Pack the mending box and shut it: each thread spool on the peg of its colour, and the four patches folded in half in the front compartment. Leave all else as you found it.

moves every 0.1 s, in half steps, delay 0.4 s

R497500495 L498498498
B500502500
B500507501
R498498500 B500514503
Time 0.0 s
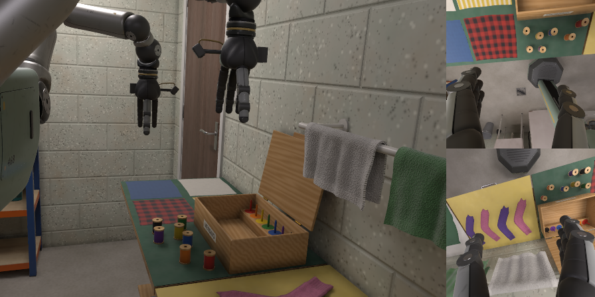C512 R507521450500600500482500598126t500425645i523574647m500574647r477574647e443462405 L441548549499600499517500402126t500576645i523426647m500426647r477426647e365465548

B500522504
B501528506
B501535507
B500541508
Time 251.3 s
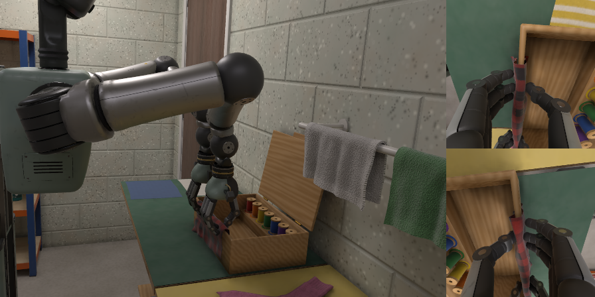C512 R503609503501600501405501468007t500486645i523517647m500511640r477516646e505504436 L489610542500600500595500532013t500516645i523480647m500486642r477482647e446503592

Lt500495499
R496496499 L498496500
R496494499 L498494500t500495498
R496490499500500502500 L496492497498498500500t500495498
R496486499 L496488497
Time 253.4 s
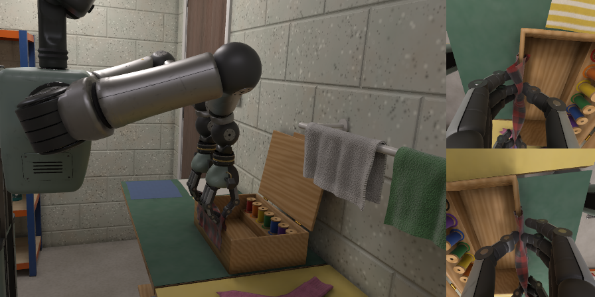C512 R502600503500600499405500468000t500491644i523517647m500508639r477516646e503500435 L489602542500600499594500533001t500508644i523483646m500490640r477483646e443499593

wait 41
R498492500m500495498 L498492498m500506498
R498486500502500502500 L498486498
R498476498 L498476500
R498468498m500495498 L496468499500500502500m500506498
R496460497500500502500 L496458497t500497499e493478495
R498454500 L498452500498500502500e489472494
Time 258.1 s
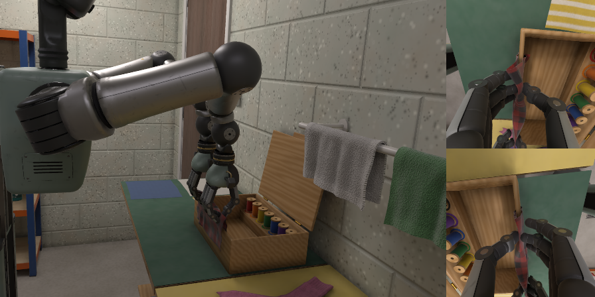C512 R502599504499600500405499468000t500491644i523517647m500507639r477516646e503499435 L489601542500600499594500533000t500509644i523483646m500491640r477483646e443498593

R498450500502500502500e489472496 L498450500497500504500m500506497
R498450500m500495498e482460497 L498452500
R504452501499500504500e480456501 L504452499497502504500
R511458504501500508500e485470506 L510458502497502506500e496474485
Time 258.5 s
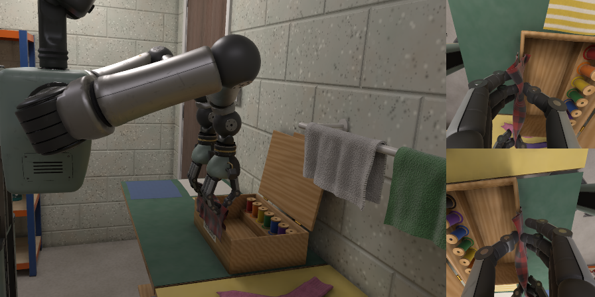C512 R502591503498600500405498468000t500490644i523517647m500507639r477516646e502495433 L489593542499600499595501533000t500510644i523483646m500492640r477483646e440493593

R527472509500500510500 L527472509494500509500e504474474
R541490511500500512500 L540488513492500511500e517490472
R544506514500498514500 L542504513492500511500e528508476
R538518513500498514500 L536518512492500511500e532518477
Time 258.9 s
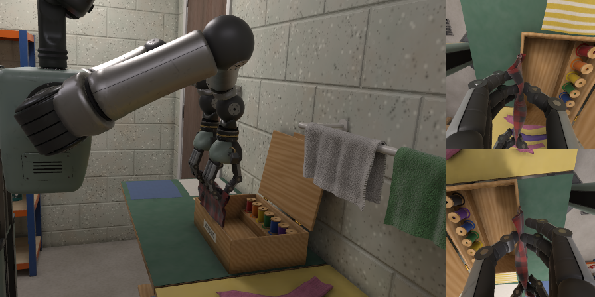C512 R503581504495600501405495468000t500490644i523517647m500506639r477516646e498487432 L490583543496600497595504532000t500510644i523483646m500492639r477483646e438488591

R519532507498500512500m500495498 L521532508494500509500
R504542501499500508500 L506540503495500507500
R498544498499500506500 L498546500497500506500
R498548498499500506500 L498548498497500506500
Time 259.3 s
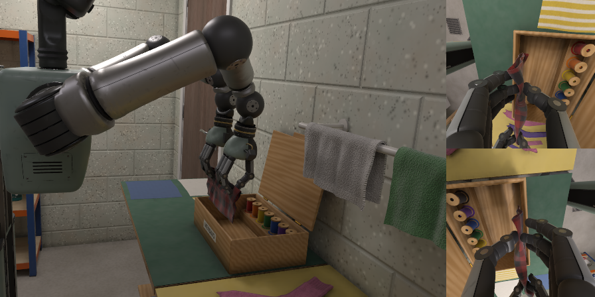C512 R512582507485599501407486467000t500490645i523517647m500506639r477516646e499489438 L499583545488599491594514531000t500510644i523483646m500492639r477483646e443488586

R498548500499500506500 L500546498497502506500e523540498
R498548500499500506500 L500548500497502506500
R500540500499500506500 L498542500497500504500
R498532498501500504500 L498534500497500504500
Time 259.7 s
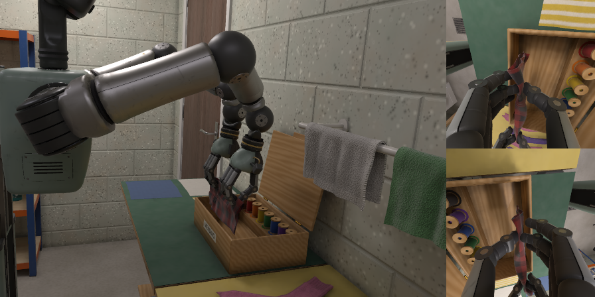C512 R513592507479598499408480468000t500490645i523517647m500506639r477516646e501496441 L500593546483598488593520531000t500510644i523483646m500492639r477483646e448494585

R496522497502500502500 L498522498
R498514498500500502500 L498514498500500502500
R498506500m500495498
hold
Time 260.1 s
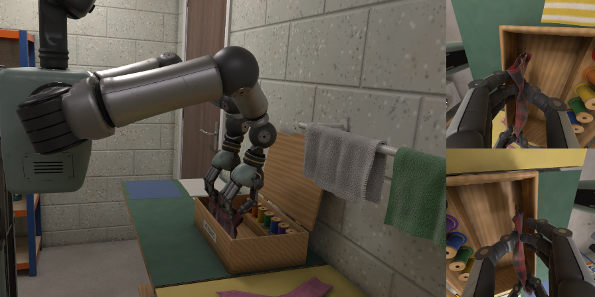C512 R513601507474597499409475468000t500490645i523517647m500506638r477516646e503502443 L500603546479597486592525530000t500510644i523483646m500492639r477483646e451501585

hold
hold
R498498498
hold
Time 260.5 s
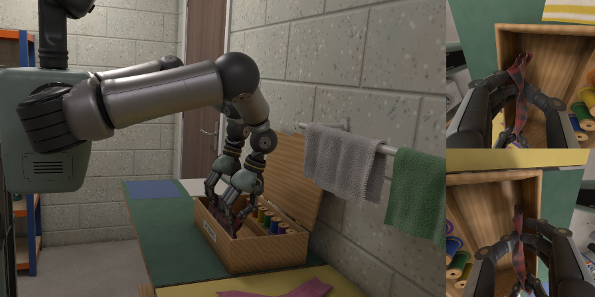C512 R513603507473596498409474468000t500490645i523517647m500506638r477516646e503503444 L500605546478596486592526530000t500510644i523483646m500492639r477483646e452503584

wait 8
Rm500495498
hold
R498502500 L496502497
R498504500 L498504498
R500510498 L500510500
R502514498500498500500 L502514500
R508516501 L508516501498500500500
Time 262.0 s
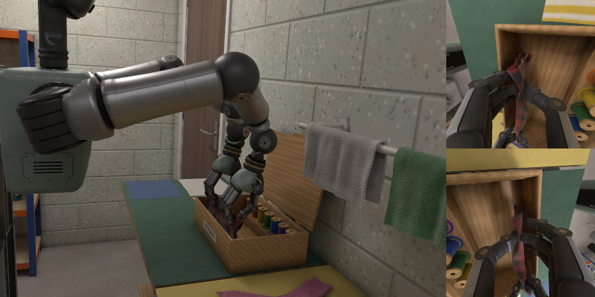C512 R513603507473596498409474468000t500490645i523517647m500506638r477516646e503504444 L500605546478596486592526530000t500510644i523483646m500492639r477483646e452503584

R515516505 L514516502
R519516505 L517516505
R521512508 L521512506
R521512508500500498500 L523512506502500498500
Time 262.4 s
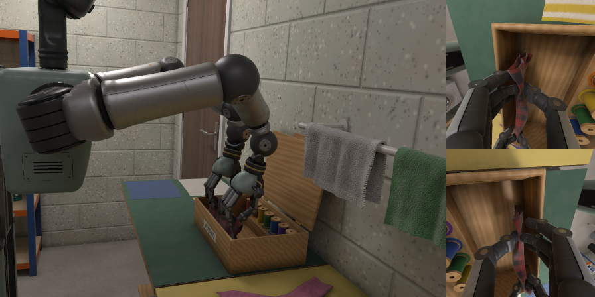C512 R514606507473596498409474467000t500490645i523517647m500506638r477516646e503505445 L501607546478596485592526529000t500510644i523483646m500492639r477483646e453505584

R519514507499500496500 L521514506
R517516505499500494500 L519514505503498496500
R519516505499500494500 L517514505505498495500
R517516505501500494500 L515516507505500495500
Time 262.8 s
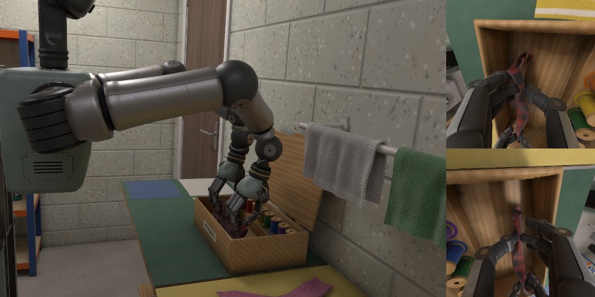C512 R519609509473596498409474467000t500490645i523517647m500506638r477516646e503508450 L505611547478596485592526529000t500510644i523483646m500492639r477483646e456508580

R515518507503502492500 L515520507503500492500
R513520504504502490500 L515520505504500490500
R513520504504500490500 L512520502504500490500
R510522504504500490500 L510522504504500490500
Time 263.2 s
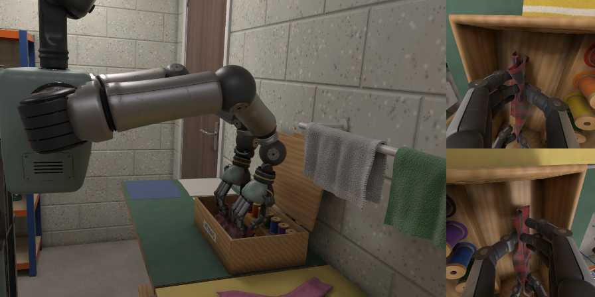C512 R523613511477597497408477467000t500490645i523517647m500506638r477516646e502511453 L510614549480597487592523531000t500510644i523483646m500492639r477483646e458510577

R508524501502502490500 L508524503504498490500
R506522501502500490500 L506522501505498493500
R504520501501500492500 L504520501505500493500
R500514498501500494500 L502514500503500494500
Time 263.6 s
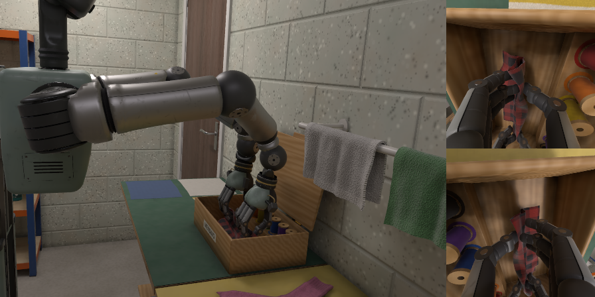C512 R527618512483598500407484467000t500490645i523517647m500506638r477516646e503513453 L514619550486599490594516531000t500510645i523483646m500492639r477483646e458513578

R498508500501500494500 L500508500503500496500
R498504500 L498504500
hold
hold
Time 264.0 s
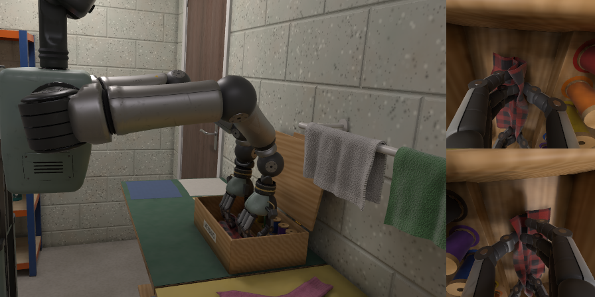C512 R529623512489599501406489467000t500490645i523517647m500506638r477516646e504516453 L515624551492599493594510532000t500510645i523483646m500492639r477483646e458515579

hold
hold
hold
R498498500500500498500t500491500m500512509 L498498498500500498500t500510500m500490508
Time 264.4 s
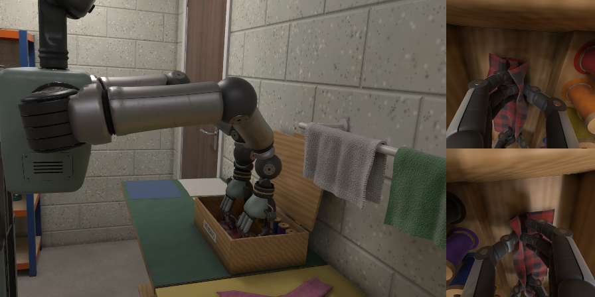C512 R529624513491600501406491467000t500490645i523517647m500506638r477516646e504516452 L516625551493600494594509532000t500510645i523484646m500492639r477483646e458515579

R500498500501500496500t500486500i500503500m500517510r500503500 L500498500501500494500t500514500i500497500m500486509r500498500
R500498498501500492500t500486500m500518509 L500498500503500492500t500514500m500486508
R500498498504502490500t500494500i500502500m500506502 L502496500504498489500t500506500i500498500m500495501
R502498498504502487500t500499500m500499499 L502496498504498487500m500500499
R504496501505500485500 L502498500507500485500t500499500m500502499
R502496500507500483500 L504498501507500483500m500502499
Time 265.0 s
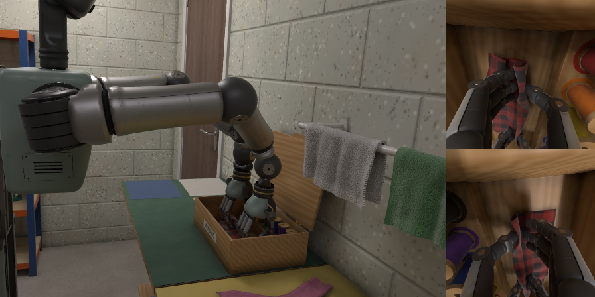C512 R529624513493600501406494467018t500482645i523518647m500518647r477517647e504515451 L516626551495600494595506532018t500518645i523482646m500482647r477482646e458515580

R502496500507502483500t500501500 L504496501505498483500t500497499i500502499m500503499r500502499
R502496500505502483500 L502496502505500483500t500495498i500503499m500503499r500503499e492492509
R504496501505502483500 L502496500507500481500t500496499
R502496498507500483500 L502494500507500483500
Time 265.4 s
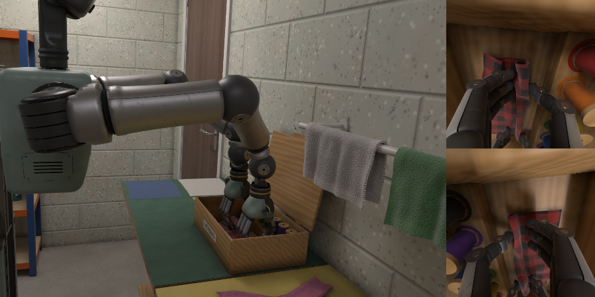C512 R530624513503600504406504467024t500478645i523519647m500520647r477519647e505514447 L517625551505600498595496532024t500522645i523481646m500481647r477481647e455514584

R502494498507500483500 L502492500507498483500e491512517
R502490500505500483500 L502492500507498483500t500503502i500497501m500498501r500497501e488516520
R502488502505500483500 L500490502505500483500e489512518
R500482500504500487500 L500482502504500487500t500503501e492500511
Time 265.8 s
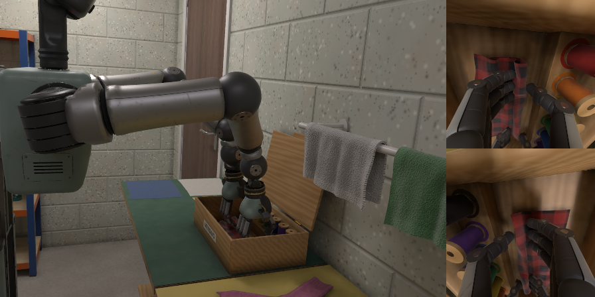C512 R531623513516598508406518469023t500479645i523519647m500520647r477519647e505513444 L518625552518598503593482533017t500518643i523483646m500483646r477484646e453512586

R500476498503502492500 L500474500503500492500
R498472498 L498472498m500499500
R494472497500500502500 L496472497500500502500
R492472497499498506500 L492472497497500506500
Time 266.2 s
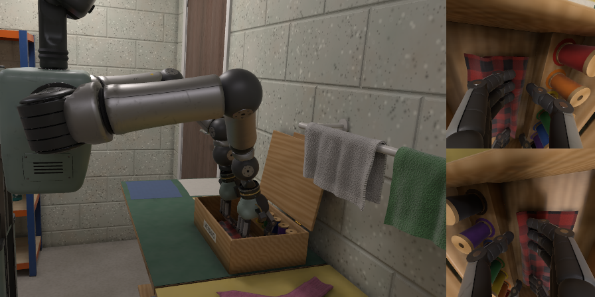C512 R532621514528595512410530470023t500479645i523519647m500520647r477519647e505510443 L519623552530595507590469532020t500520645i523481646m500482647r477482646e450513590

R489474496496500510500 L489474494497500508500
R489474496496500510500 L489474494496500510500
R490472496496500510500 L489472496496500511500
R490472496496500511500 L489472496496500510500
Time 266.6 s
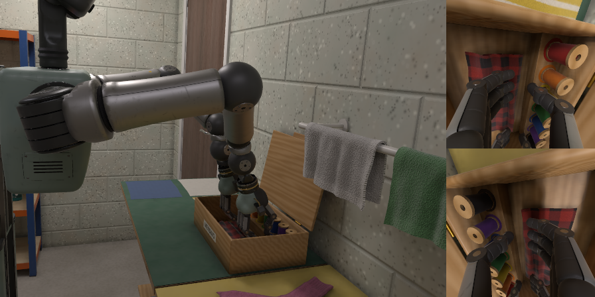C512 R532616514529595513410531471023t500479645i523519647m500520647r477519647e505507441 L519617552531595507589468532022t500521645i523481646m500481647r477481647e449510591

R489474496496500510500 L489474496496500510500
R487476494496500510500 L487474494496500510500
R485476493497500508500 L487474496499502508500
R487476496499498508500 L485476495499502508500
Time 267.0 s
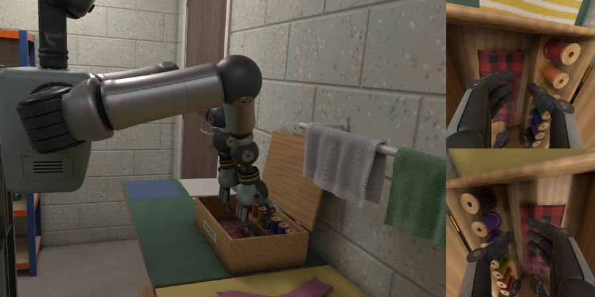C512 R530610513522597510408524470023t500479645i523519647m500520647r477519647e504504440 L517612551524597504591476533022t500521645i523481646m500481647r477481647e448507591

R485476493499498508500 L485476495499500508500
R485476493497500508500 L487476494497500508500
R487476496497500508500 L487478494497500508500
R489478496497500506500 L487480496499500508500
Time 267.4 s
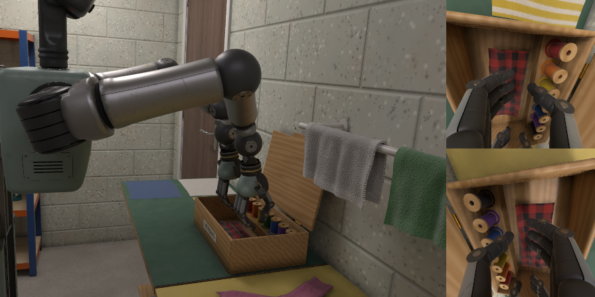C512 R527605512515598508406517469023t500479645i523519647m500520647r477519647e503501440 L514607550518598502593482532022t500521645i523481647m500481647r477481647e447504591

R489482496499500506500 L489482496499500506500
R490488496499500504500 L490486496499500504500
R495492495 L494490497
R496494497500500502500 L496494497
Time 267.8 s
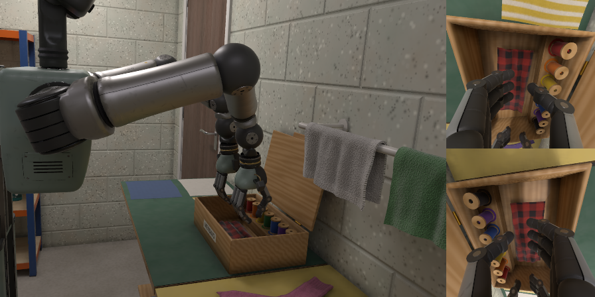C512 R525600511510599507406511468023t500479645i523519647m500520647r477519647e503499439 L511602550512599500594488533022t500521645i523481647m500481647r477481647e447502590

hold
hold
hold
B500502500
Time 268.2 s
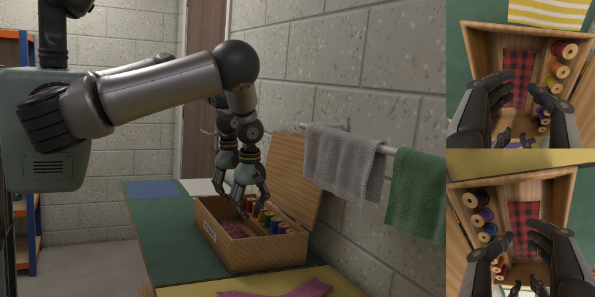C512 R523598511507600506406509468023t500479645i523519647m500520647r477519647e502498438 L510600549510599500594491533022t500521645i523481647m500481647r477481647e446500590

B499506500
B499513500
L496500501498500500500 B498521500
B498529500
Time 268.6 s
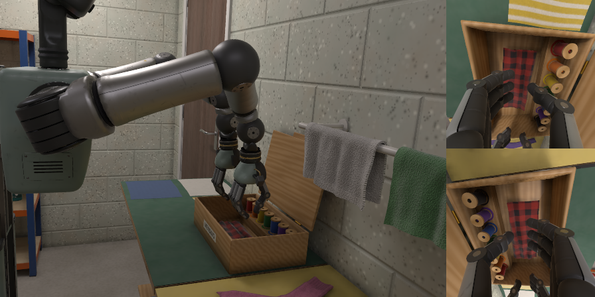C512 R523598511507600506405508468023t500479645i523519647m500520647r477519647e502498439 L510600549510600500594491533022t500521645i523481647m500481647r477481647e446500590

B497535499
L497498504500500500500 B497541499
L498498502 B496548500
B496552500
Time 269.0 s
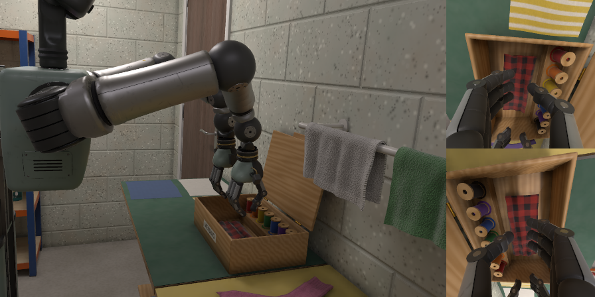C512 R520598518506600506405508468023t500479645i523519647m500520647r477519647e499498446 L507600556510600500594491533022t500521645i523481647m500481647r477481647e443501598

B495557499
B495562499
B495565500
B495568500
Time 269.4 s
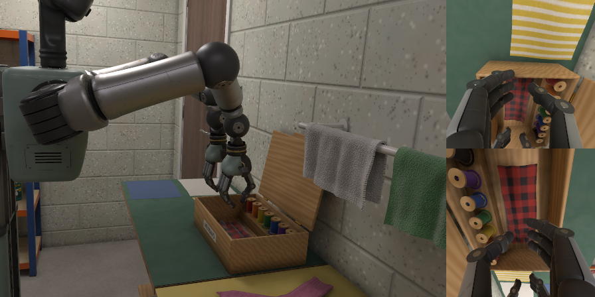C512 R512598536506600506405508469023t500479645i523519647m500520647r477519647e491498464 L499600575510600500594491533022t500521645i523481647m500481647r477481647e435501616

B494570499
B494571499
B494571500
B494574500
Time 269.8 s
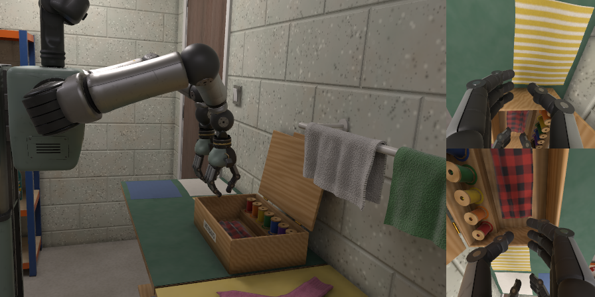C512 R501598562507600506405508469023t500479645i523519647m500520647r477519647e480498490 L488600600510600500594491533022t500521645i523481647m500481647r477481647e424501642

B494572499
B494569499
B495567500
B495565499
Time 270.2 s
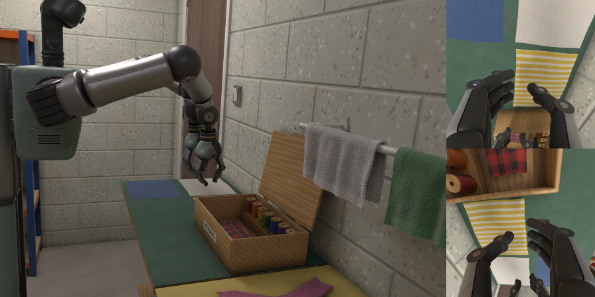C512 R488598590507600506405508469023t500479645i523519647m500520647r477519647e467498519 L475600629510600500594491532022t500521645i523481647m500481647r477481647e412501671

B495561499
B495556499
B496552500
B496547500
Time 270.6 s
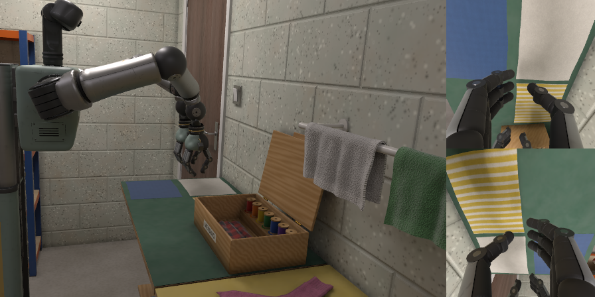C512 R476598618507600506405508469023t500479645i523519647m500520647r477519647e455498546 L463600656510600499594491532022t500521645i523481647m500481647r477481647e400501698

B497541500
B497535500
B498528500
B498521499
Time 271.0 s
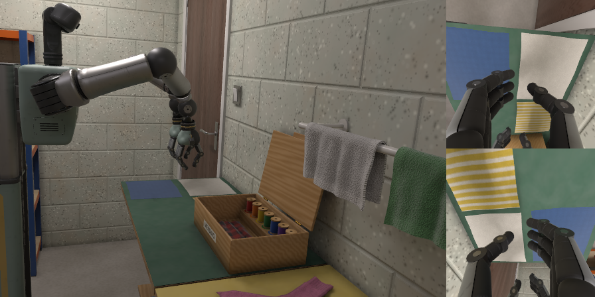C512 R467598639507600506405508469023t500479645i523519647m500520647r477519647e446498566 L454600677510600499594491532022t500521645i523481647m500481647r477481647e391501719

B499514499
R499500494500500500500 B499507500
hold
R498498498
